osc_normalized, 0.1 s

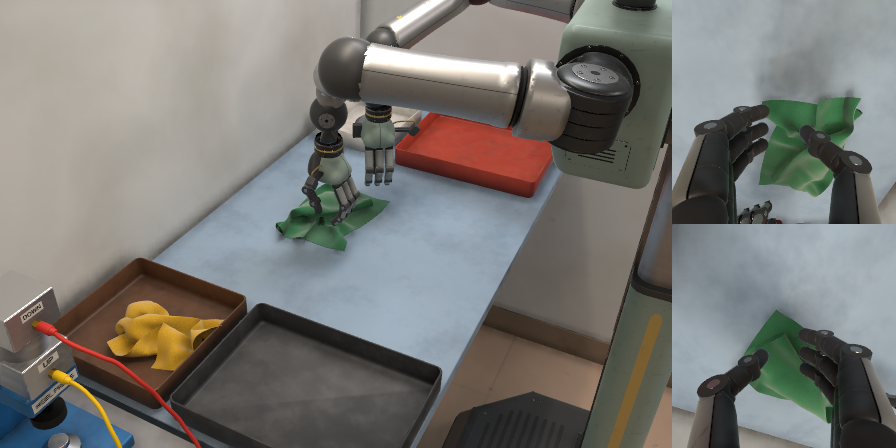R 539 -98 96, 0 0 -100, -52 85 0, 35, tips 0 -27 145, 23 25 147, 0 25 147, -23 25 147. L 565 94 96, 0 0 -100, 100 -2 0, 35, tips 0 27 145, 23 -25 146, 0 -26 146, -23 -25 146. Base. Camera -25 1227 933, 37 -74 -56, -89 -45 0

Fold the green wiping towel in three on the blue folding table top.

[0.005, -0.021, -0.017, 0.001, -0.001, 0.113, 0.44, 0.000, 0.000, 0.000, 0.000, 0.000, 0.000, 0.000, 0.000, 0.000, 0.000, 0.000, 0.000, -0.003, 0.000, -0.027, 0.000, 0.000, 0.000, 0.42, 0.000, 0.000, 0.000, 0.000, 0.000, 0.000, 0.000, 0.000, 0.000, 0.000, 0.000, 0.000, 0.000, 0.000, 0.000]
